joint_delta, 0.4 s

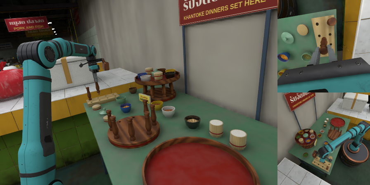R joints -54 18 80 0 82 54, 520 635 189, 0 0 -100, 0 100 0, 25. Base. Camera 233 -664 465, 42 85 -31, 87 -48 -13

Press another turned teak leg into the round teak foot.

R573409612498480427476 B500500500
